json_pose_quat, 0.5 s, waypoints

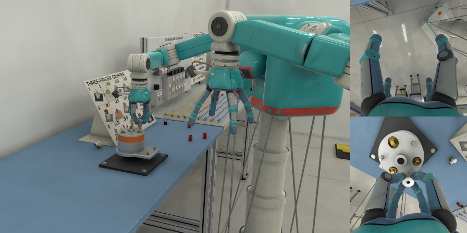R 457 -170 155, -2 0 -100, -66 -75 1, 17, tips 0 -15 122, 14 0 123, 0 14 123, -16 0 123. L 337 365 304, 0 0 -100, 0 -100 0, 126, tips 0 73 123, 73 0 123, 0 -73 123, -73 0 123. Base. Camera 637 1144 536, -22 -94 -26, -97 22 3
{"right": {"position": [0.457, -0.170, 0.155], "rotation": [0.003, 0.936, -0.351, -0.010], "gripper": 0.017, "thumb": [0.000, -0.015, 0.122], "index": [0.014, 0.000, 0.123], "middle": [0.000, 0.014, 0.123], "ring": [-0.016, 0.000, 0.123]}, "left": {"position": [0.337, 0.365, 0.304], "rotation": [0.000, 1.000, 0.000, -0.001], "gripper": 0.126, "thumb": [0.000, 0.073, 0.123], "index": [0.073, 0.000, 0.123], "middle": [0.000, -0.073, 0.123], "ring": [-0.073, 0.000, 0.123]}, "base": [0.000, 0.000, 0.000]}

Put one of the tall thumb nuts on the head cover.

{"right": {"position": [0.457, -0.169, 0.147], "gripper": 0.002, "thumb": [-0.001, 0.008, 0.107], "index": [-0.017, 0.000, 0.098], "middle": [-0.002, -0.019, 0.098], "ring": [0.018, 0.000, 0.097]}, "left": {"position": [0.338, 0.365, 0.304]}}
